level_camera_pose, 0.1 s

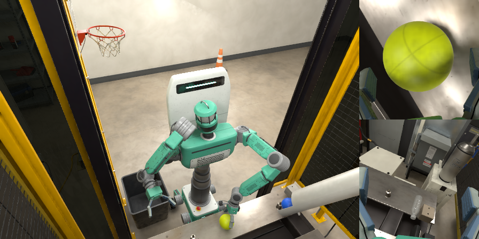R -85 1100 617, 49 22 -84, -85 -12 -52, 116. L 320 1522 794, -20 94 -28, -7 27 96, 116. Base. Camera 1591, 0 63 78, 100 0 0
R479775404549522416415488448116 L580881448480594472493527596116 B500500500

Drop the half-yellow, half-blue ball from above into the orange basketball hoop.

R479775404549522415415488448116 L579887446480594471493528596116
